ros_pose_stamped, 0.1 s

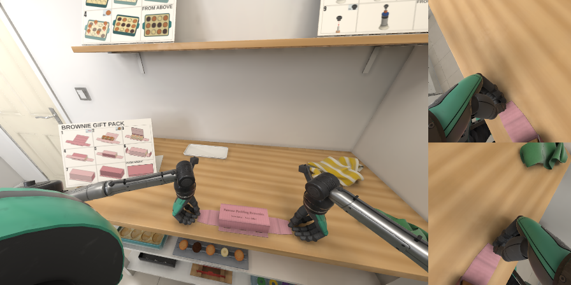R 465 -70 14, -18 47 -86, 31 -81 -50, 0, tips 14 39 125, 21 48 125, 4 50 125, -12 51 122, -28 53 109. L 343 264 13, 16 -48 -86, 28 -81 51, 0, tips 15 -40 124, 21 -49 124, 4 -49 125, -13 -51 122, -27 -53 109. Base. Head 28 30. Camera 98 42 535, 74 41 -53, 47 -88 -2
right_pose: {position: {x: 0.4647, y: -0.0701, z: 0.0137}, orientation: {x: -0.950, y: -0.174, z: 0.049, w: 0.256}}
right_gripper: {position: 0.0000}
right_thumb: {thumb_x: 0.0139, thumb_y: 0.0394, thumb_z: 0.1248}
right_index: {index_x: 0.0209, index_y: 0.0480, index_z: 0.1248}
right_middle: {middle_x: 0.0042, middle_y: 0.0498, middle_z: 0.1246}
right_ring: {ring_x: -0.0122, ring_y: 0.0510, ring_z: 0.1219}
right_little: {little_x: -0.0279, little_y: 0.0532, little_z: 0.1094}
left_pose: {position: {x: 0.3435, y: 0.2640, z: 0.0134}, orientation: {x: 0.952, y: 0.161, z: 0.043, w: 0.258}}
left_gripper: {position: 0.0000}
left_thumb: {thumb_x: 0.0147, thumb_y: -0.0399, thumb_z: 0.1244}
left_index: {index_x: 0.0212, index_y: -0.0492, index_z: 0.1243}
left_middle: {middle_x: 0.0040, middle_y: -0.0489, middle_z: 0.1248}
left_ring: {ring_x: -0.0126, ring_y: -0.0513, ring_z: 0.1219}
left_little: {little_x: -0.0273, little_y: -0.0530, little_z: 0.1092}
base: {forward: 0.0000, left: 0.0000, turn_left: 0.000}
head: {pan: 0.488, tilt: 0.525}

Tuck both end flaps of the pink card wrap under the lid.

right_pose: {position: {x: 0.4634, y: -0.0674, z: 0.0124}, orientation: {x: -0.949, y: -0.173, z: 0.050, w: 0.257}}
right_gripper: {position: 0.0006}
right_thumb: {thumb_x: 0.0159, thumb_y: 0.0494, thumb_z: 0.1218}
right_index: {index_x: 0.0209, index_y: 0.0470, index_z: 0.1238}
right_middle: {middle_x: 0.0041, middle_y: 0.0510, middle_z: 0.1244}
right_ring: {ring_x: -0.0122, ring_y: 0.0509, ring_z: 0.1219}
right_little: {little_x: -0.0278, little_y: 0.0532, little_z: 0.1094}
left_pose: {position: {x: 0.3463, y: 0.2610, z: 0.0121}, orientation: {x: 0.951, y: 0.163, z: 0.043, w: 0.259}}
left_thumb: {thumb_x: 0.0157, thumb_y: -0.0509, thumb_z: 0.1204}
left_index: {index_x: 0.0202, index_y: -0.0472, index_z: 0.1233}
left_middle: {middle_x: 0.0040, middle_y: -0.0481, middle_z: 0.1238}
left_ring: {ring_x: -0.0126, ring_y: -0.0512, ring_z: 0.1219}
left_little: {little_x: -0.0273, little_y: -0.0529, little_z: 0.1093}
head: {pan: 0.486, tilt: 0.524}
